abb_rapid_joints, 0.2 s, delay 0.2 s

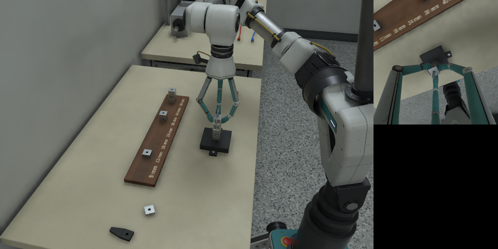R joints 133 50 -94 123 -63 93 50, 394 -119 95, -1 5 -100, -92 -40 -1, 20, tips 0 -19 198, 11 7 199, -16 8 199. Torso joints 179. Base. Camera 475 655 667, 1 -79 -61, -100 -2 0
MoveAbsJ [133.3,50.1,-94.1,122.6,-62.6,93.2,49.6], vmax, fine, tool0;
g_MoveTo 20.2;
Set_thumb [0.0,-19.3,198.5];
Set_index [10.8,6.5,199.0];
Set_middle [-15.5,8.4,199.1];
Set_torso [178.8];
Set_base [0.0,0.0,0.0];

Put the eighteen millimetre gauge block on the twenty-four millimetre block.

MoveAbsJ [133.3,50.1,-94.1,122.6,-62.7,93.3,49.6], vmax, fine, tool0;
g_MoveTo 149.2;
Set_thumb [0.0,-88.3,201.9];
Set_index [75.9,44.3,202.5];
Set_middle [-72.6,41.2,202.3];
Set_base [-0.1,0.0,0.0];
